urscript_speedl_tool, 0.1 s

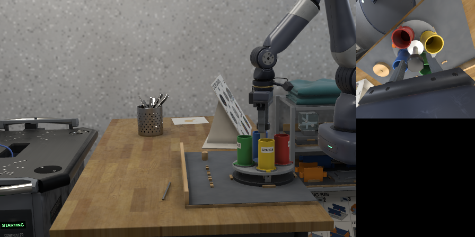R 266 352 1661, 0 100 0, -31 0 -95, 56. Base. Camera 534, -1 19 98, 100 3 0

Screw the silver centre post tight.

speedl(in_tool([0.003, -0.001, 0.003, 0.00, 0.00, -0.50]), a=5)
rq_move(124)
set_base([0.000, 0.000, 0.00])
